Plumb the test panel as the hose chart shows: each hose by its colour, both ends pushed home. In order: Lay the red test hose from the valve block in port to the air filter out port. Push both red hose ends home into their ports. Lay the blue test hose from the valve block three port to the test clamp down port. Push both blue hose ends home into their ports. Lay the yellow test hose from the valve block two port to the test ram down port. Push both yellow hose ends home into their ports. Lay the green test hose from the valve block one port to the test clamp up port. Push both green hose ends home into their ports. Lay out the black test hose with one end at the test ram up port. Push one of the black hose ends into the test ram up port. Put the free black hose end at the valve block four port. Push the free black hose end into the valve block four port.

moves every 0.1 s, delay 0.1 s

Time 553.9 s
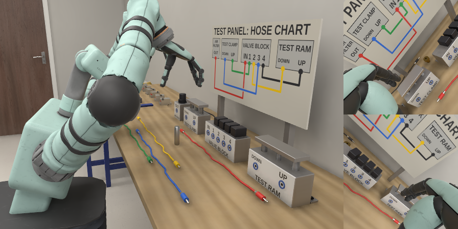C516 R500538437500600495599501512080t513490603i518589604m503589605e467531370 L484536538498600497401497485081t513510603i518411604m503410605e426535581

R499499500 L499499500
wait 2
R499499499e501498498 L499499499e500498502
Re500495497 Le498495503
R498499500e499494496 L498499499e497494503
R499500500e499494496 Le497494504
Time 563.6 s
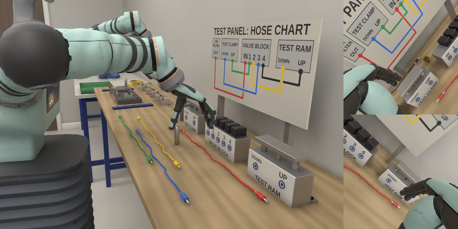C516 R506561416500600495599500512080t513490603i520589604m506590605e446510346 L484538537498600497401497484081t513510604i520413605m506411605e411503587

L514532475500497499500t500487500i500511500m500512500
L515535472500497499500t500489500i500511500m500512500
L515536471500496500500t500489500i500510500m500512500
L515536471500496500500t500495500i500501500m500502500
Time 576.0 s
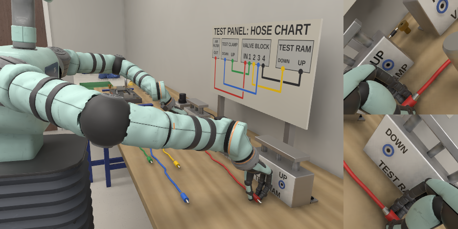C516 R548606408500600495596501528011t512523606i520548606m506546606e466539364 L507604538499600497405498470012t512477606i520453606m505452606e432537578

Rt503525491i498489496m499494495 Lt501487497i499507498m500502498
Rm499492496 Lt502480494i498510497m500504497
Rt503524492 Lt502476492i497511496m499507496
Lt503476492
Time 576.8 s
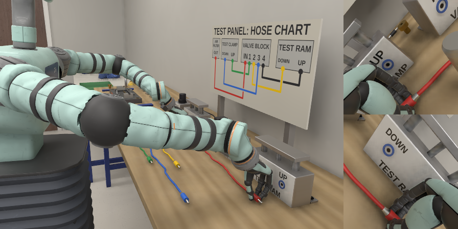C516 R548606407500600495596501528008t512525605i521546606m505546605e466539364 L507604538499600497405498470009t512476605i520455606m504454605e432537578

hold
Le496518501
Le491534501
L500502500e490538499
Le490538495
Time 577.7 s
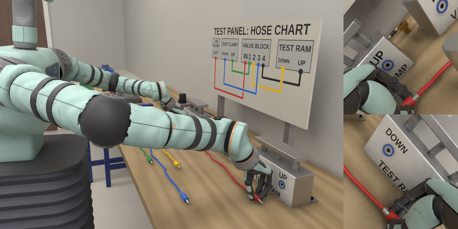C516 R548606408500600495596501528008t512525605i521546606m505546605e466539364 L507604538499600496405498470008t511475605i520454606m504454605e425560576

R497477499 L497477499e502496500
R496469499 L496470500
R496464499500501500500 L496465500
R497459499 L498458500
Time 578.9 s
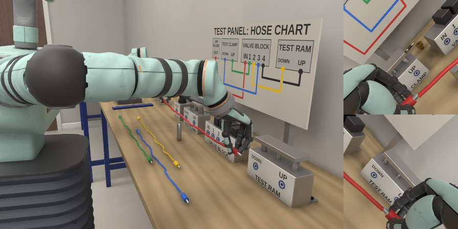C516 R529572403502600495597500526008t512526605i521547606m505547606e450517347 L487570535500600497404499471008t512475605i520454606m504454605e422544584

R458500492 L457501492
R467500494 L466500493e495510501
R477500496t503522493i497488495m500490495 L477499496e500541492
R489500499 L490500499t502479493i498512496m500508496e501535491
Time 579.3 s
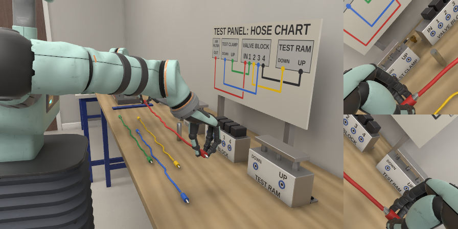C516 R511572400501600495597500526008t512526605i521547606m505547605e437512340 L469570531500600497404499471008t512475605i520454606m504454605e416541588

Le501512496
hold
L498499500
hold
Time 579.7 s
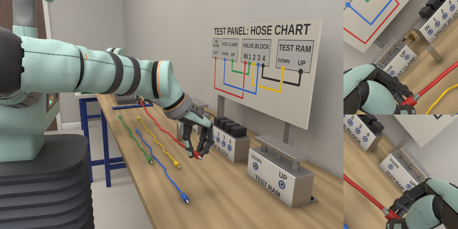C516 R508572400500600495597501526008t512526606i521546606m506547605e435511339 L467570531499600497404498471008t512475605i522455606m504453605e417550586

hold
B501501501
B509506509
B522514521
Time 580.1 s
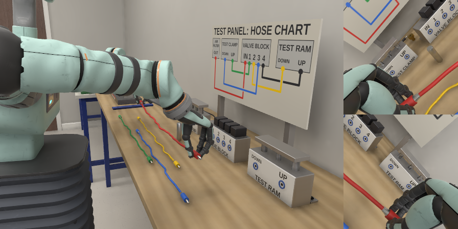C516 R508572400501600495597501526008t512526606i521546606m506547605e435511339 L466570531498600497404498471008t512475605i522455606m504453605e417549586

L503502505 B533522531
Rt504522492 B538526536
Lt503478493i495511495 B537525535
B530520529
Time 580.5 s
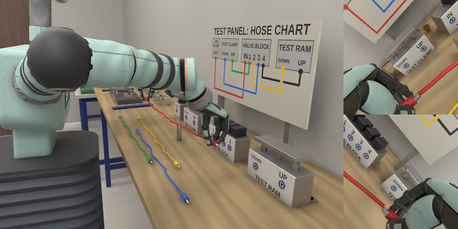C516 R524572422501600495594501534008t512526606i521546606m506547605e457512356 L471570549499600497407498463008t512475605i522455606m504453605e416550600

B517512517
hold
hold
hold
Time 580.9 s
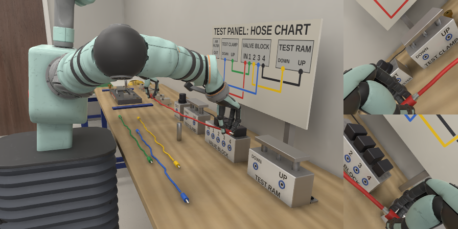C516 R534572440501600494592501540008t513526605i521546606m506547605e468511367 L473571564499600496410497457008t512475605i519454606m504453605e416549610

hold
hold
R502499504
hold
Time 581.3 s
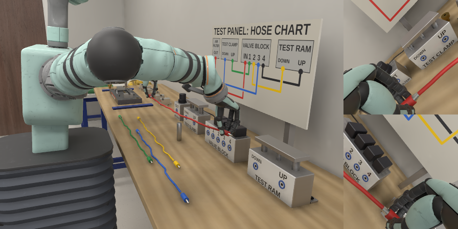C516 R533573438501600495592501540008t513526605i521546606m506547605e470512368 L473570562499600497410497457008t512475605i519454606m504453605e416550609

hold
hold
hold
R500499501
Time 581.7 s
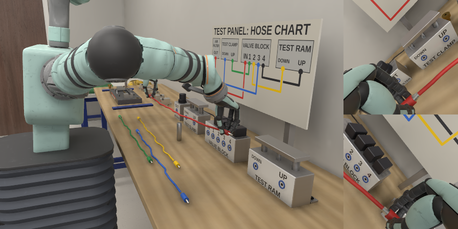C516 R533572438501600495592501540008t513526605i521546606m506547605e469511368 L473570562499600497410498457008t512475605i519454606m504453605e416549609

hold
hold
hold
R494498506499497499500 L498498504502504500500
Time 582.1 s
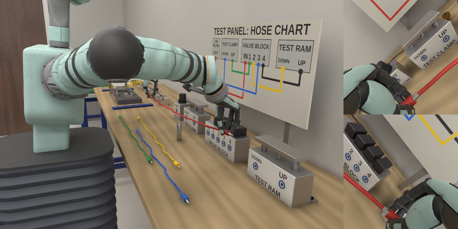C516 R533572438501600495592501540008t513526605i521546606m506547605e469511368 L473570562499600497410497457008t512475605i519454606m504453605e416550609

R490498513497495497500 L500498509504509500500
R486497521496493496500 L501497513505512500500
R483497526495490496500 L500498516506515501500e486523496
R482497527495489496500 L500498517507516501500e486526494
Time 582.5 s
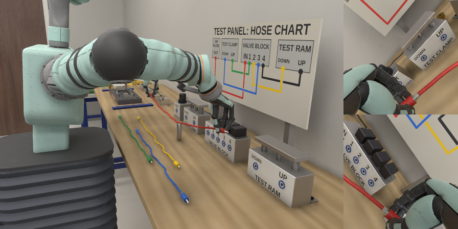C516 R530572443505600492589499546008t513526605i521546606m506547605e471512369 L474570565498600502405499468008t512475605i519454606m504453605e412554609

R481497527495490495500 L500497517508516500500
R481497527495490495500 L500497516508516500500
R481497527495490496500 L500498517508516500500
R481498527495489496500 L500498517508517500500e491520491
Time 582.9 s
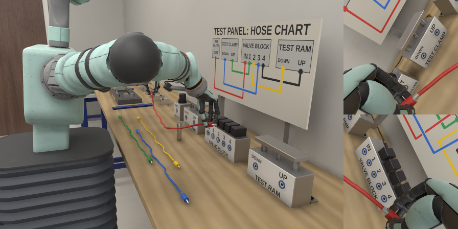C516 R522571455514598485580497560008t513526605i521546606m506547605e478514374 L475569573499599513400500493008t512475605i519454606m504453605e406564607

R481498527495489495500 L500498517508517501500e494518491
R482498526495489495500 L500498515508516500500
R484497524496488495500 L500498512507516499500t502479493
R485498521497487496500 L500499508507517499500
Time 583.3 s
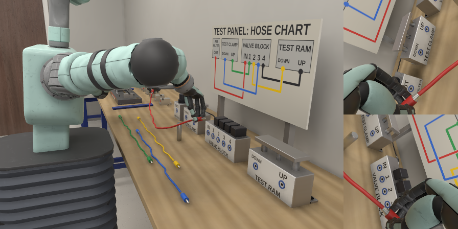C516 R515571466525595480569497572008t513526605i521546606m506547605e486516382 L477568580504597524402499519008t512475605i519454606m504453605e402572603

R486499519497486495500 L499499506506517499500
R488499517498485495500 L498499503505517498500e498515489
R490499516499484495500 L498500500505517497500
R491500514499483495500 L498500498505517497500
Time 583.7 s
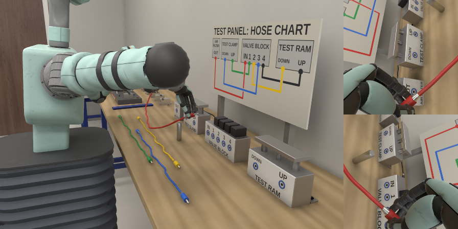C516 R510571476536592482551497586008t513526605i521546606m506547605e491518388 L478568582513594530410499544008t511475605i518454606m504453605e400578599

R492501513499483495500 L498500497505517497500
R492500513499483495500 L498500497504517497500e501511491
R493500512499483496500 L498501497504517497500
R493501512500482496500 L499501496504518497500
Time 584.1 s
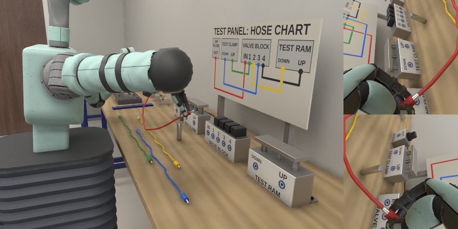C516 R507571482547588491527495596008t513526605i521546606m506547605e493521390 L478568580526591531425499566008t511475605i518454606m504453605e399583596

R493501512500482495500 L498500496503518497500
R493501512499483495500 L498501497503517497500
R494503513499483496500e504501506 L500503498503517497500e503506493
R498510514500483499500i496487494m499491495 L503509498502516499500
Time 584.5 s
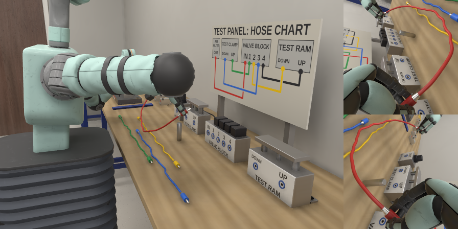C516 R505572488554584504500496600008t513526606i521546606m506547605e494523391 L478569578539588527446498584008t511475605i518454606m504453605e398585593

R502517513499485501500 L507516499501515502500
R508524510498490504500 L511524502500510505500
R512529508497494508500i498488495m498492496 L514529503498505508500e511506490
R514530507497497509500 L515530503497503509500e513506489
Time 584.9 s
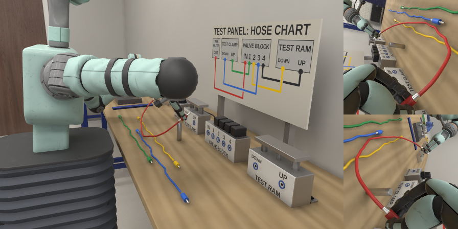C516 R506580495550585513478498598008t514525606i519546606m507546605e496526395 L481577577542589519465496594008t511475605i518454606m504453605e400587590

R514530506498498508500 L514529503497502508500e513504491
R511526504498498507500 L511525503497501507500e511503493
R508519503498499506500 L508520502498501506500e510502494
R504509502 L504510501e506501496
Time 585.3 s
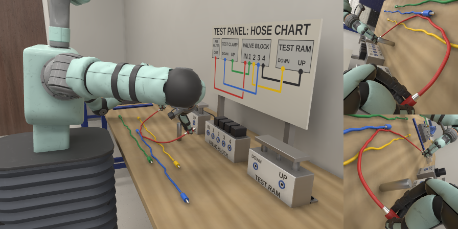C516 R512594497538592512474498597008t514526606i519547606m505546605e499532401 L487591578531594513469497595008t511475605i518454606m504453605e406589586

hold
L499498499
Rt501522492m499493497
hold
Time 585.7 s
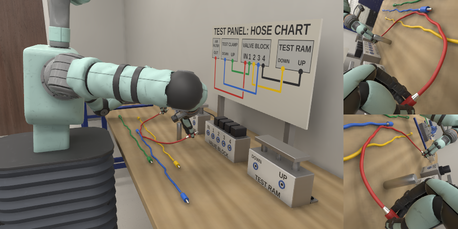C516 R513597498535593511474499597008t514526606i519547606m505546605e499533402 L488594578528595512470497595008t511475605i518454606m504453605e407590585

hold
R500499500
L500498499
R499499499
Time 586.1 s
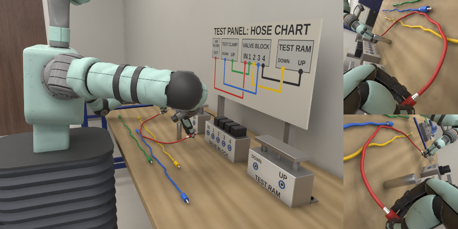C516 R513597498536593511474499597008t513526605i519547606m505546605e499533402 L489594578528595512470497595008t511475605i518454606m504453605e407590585

hold
hold
R507501502t501523492i499487495m500492496 L506501501t501478492m500509495
R514502505500501501500t501524491m500491496 L514503503500500501500t502477492i499513494m500510495
R518502506499501505500 L518502505498500506500
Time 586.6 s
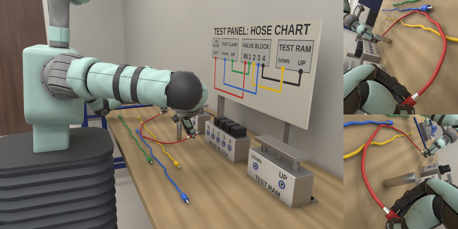C516 R514598498536593511474499597008t513526605i519547606m505546605e500534403 L490594579528595512470497595008t511475605i518454606m504453605e408590585

R519500506497501509500 L518500505496500511500
R515497504497501509500 L514497505496500513500i496511496
R510495502497501508500 L509494504496500513500
R504496502498500507500 L505495501497500511500
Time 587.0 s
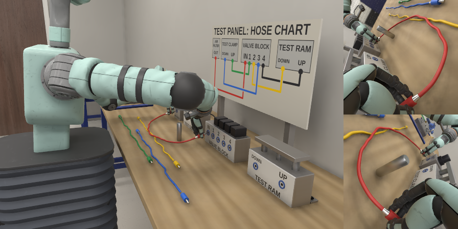C516 R522598501525597507476499597008t511526605i522546606m505547606e501535409 L497596581514599507471497596008t510475605i521455606m505453605e418582589

R501498502499500505500 L503497499497499508500
R501498500499500504500t503524491m499489494 L501496500498499506500t504477491i498512494
R502496499498500504500 L501494501499500504500
R501497500498500504500 L502496501499500504500e510494498
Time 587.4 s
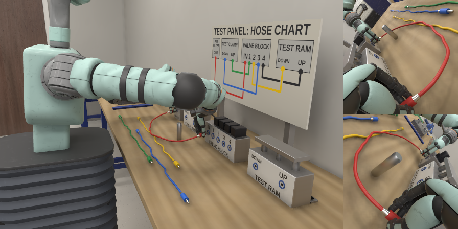C516 R523598501516599505476499597008t511526605i522546606m505547606e502536412 L499595581499600503470497595008t510475605i520455606m505453605e423575592

R501498501499500503500t504524491i495487494 L501499500499500504500
hold
L500498499
hold
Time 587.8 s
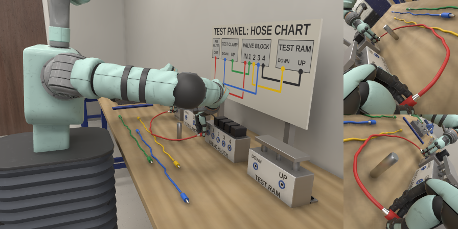C516 R523597502511599503476500597008t512526605i521546606m505547606e502536414 L499595582494600501471497596008t511475605i521455606m505454605e425573592

hold
hold
hold
hold
L500499498
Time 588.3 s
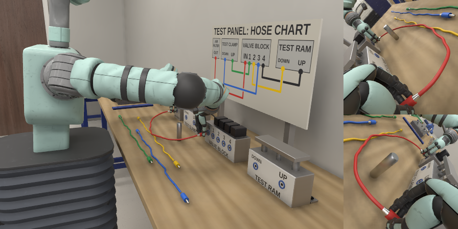C516 R523597502511599503476500597008t512526605i521546606m505547606e502536414 L499595582494600501471497596008t511475605i521455606m505454605e426573592

hold
hold
hold
R501499500500500501500
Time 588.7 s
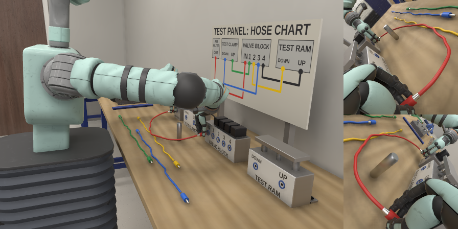C516 R523597502511599503476500597008t512526605i521546606m505547606e502536414 L499595581494600501470497596008t511475605i521455606m505454605e426573592

R502499501499500503500 L501499499499501500500t504476492i496512495
R502498501498500504500
R503496500499500504500 L502497500500500501500
R504496499499500503500 L502495502
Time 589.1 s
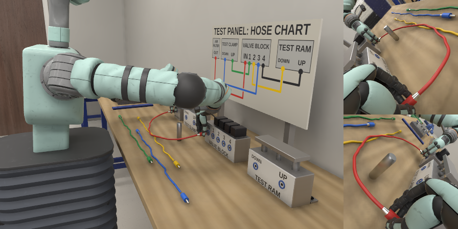C516 R523597502506600501476501597008t513526605i521546606m505547605e503536416 L500595581494600500471498596008t513475605i520454606m505454605e426573591

R504497498 L501496503
R504499499500501501500 L501498502t502477492i497515494
R502501500 L502500501
R502501500 L502500500
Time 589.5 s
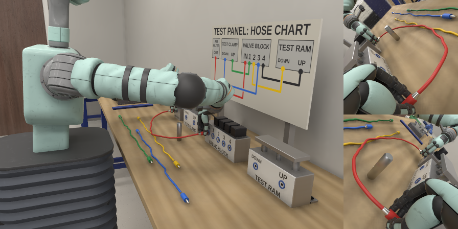C516 R524596502503600500476500597008t512526605i521546606m505547606e503536417 L500595582493600501471498596008t513474605i519453606m505453606e427572592

R502499500499500499500 L502498500
hold
R502499500
hold
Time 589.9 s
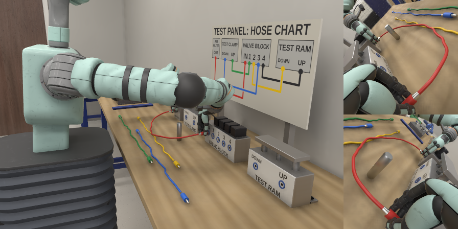C516 R524596502504600500476501597008t513526605i521546606m505547606e503536418 L501595582493600501471498596008t513474605i519453606m505453606e428572591

Lt501478492m500510494
hold
R500499499t501512496i498492497m500495497 L500498500500500499500t500488497i499508498m500505498
R499500498501500499500t499500500i500499500m500499500 L499498500t501500500i500499500m499500500
